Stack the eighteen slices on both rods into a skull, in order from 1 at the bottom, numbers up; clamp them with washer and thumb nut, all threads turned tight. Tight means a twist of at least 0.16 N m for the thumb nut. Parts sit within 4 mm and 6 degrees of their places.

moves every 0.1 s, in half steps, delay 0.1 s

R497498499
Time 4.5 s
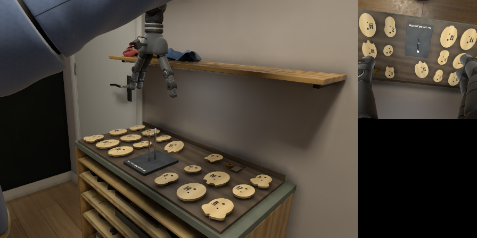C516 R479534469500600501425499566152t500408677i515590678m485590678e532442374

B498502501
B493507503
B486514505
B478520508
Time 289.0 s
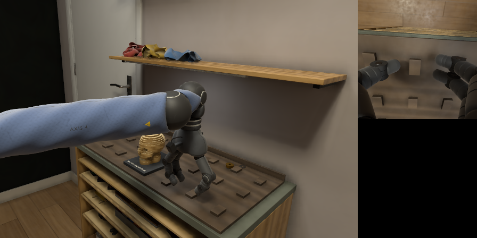C516 R510598413500600500429500571060t500458667i515540669m485540669e396544360

B539490500
B543489500
B546489501
B549488501
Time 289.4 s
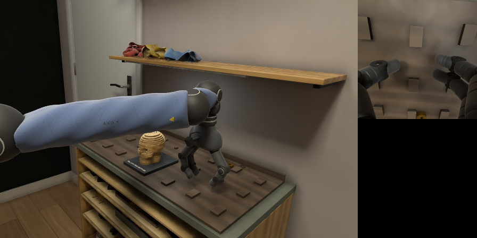C516 R523598426500600500429500571060t500458667i515540669m485540669e407544372

B551487501
B551487501
B550488501
B548488500
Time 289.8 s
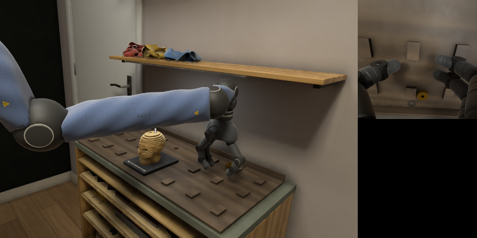C516 R538599443500600500429500570060t500458667i515540669m485540669e422544388

B545489500
R496494497 B541490501
B537491501
B531492500
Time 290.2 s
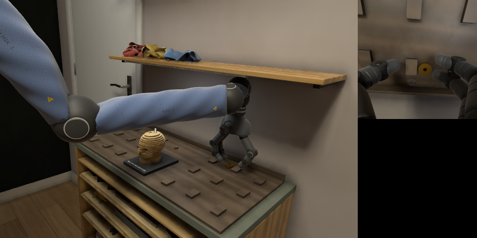C516 R551598457500600500429500570060t500458667i515540669m485540669e436544403

B525494500
B518496501
B511497500
hold
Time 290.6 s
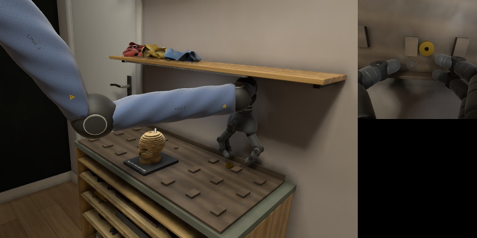C516 R558598464500600500429500570060t500458667i515540669m485540669e443544411

hold
hold
hold
hold
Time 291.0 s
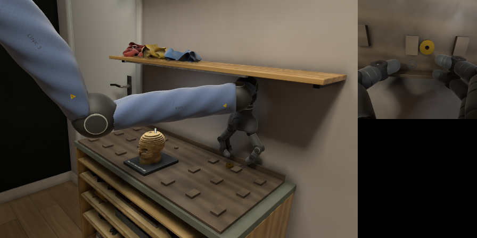C516 R558598464500600500429500570060t500458667i515540669m485540669e445544412

R496494506511500499500
R493490512521500497500
R490490516529502495500
R490492516535502494500
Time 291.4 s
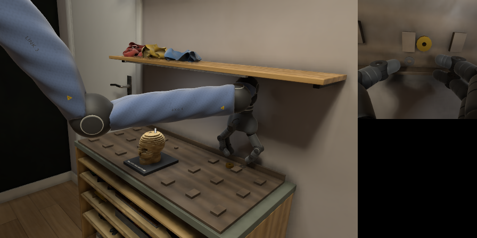C516 R558598466501600510429494570060t500458667i515540669m485540669e442545414

R491494513537502494500
R494498512537502494500
R497502508535500494500
R495504504531500496500
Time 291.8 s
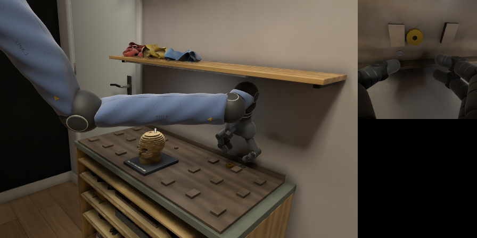C516 R556598470505593537429477567060t500458667i515540669m485540669e431545424

R496506502522502496500
R496506500513502496500
R496504497
R497504499
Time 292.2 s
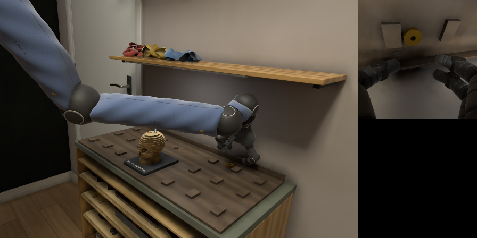C516 R556600471507586550429469563060t500458667i515540669m485540669e428543433

R497502499
hold
hold
hold
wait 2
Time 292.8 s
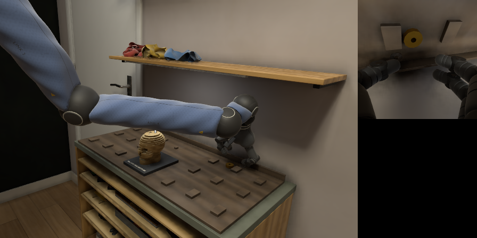C516 R556601471508586550429470564060t500458667i515540669m485540669e427543432

R498496501
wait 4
R497498499
hold
R497498499
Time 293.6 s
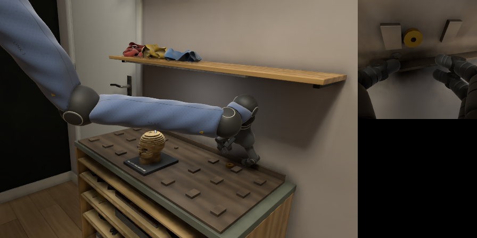C516 R556601471508586550429470564060t500458667i515540669m485540669e428543432

R498498501
hold
hold
hold
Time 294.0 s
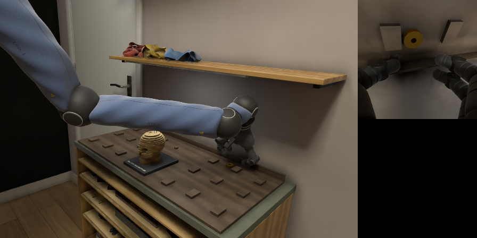C516 R556601471508586550429470564060t500458667i515540669m485540669e428544431

R497496499
R497498499
hold
R497498499
R497498499
hold
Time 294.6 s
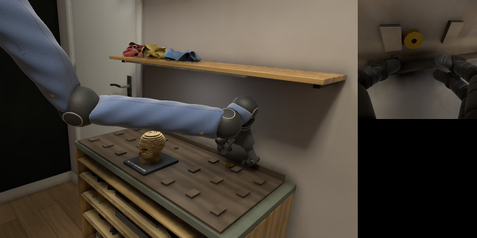C516 R556602471508586550429470564060t500458667i515540669m485540669e428544431

Rt500501500
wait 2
R497498499t500499500
hold
R497500499
hold
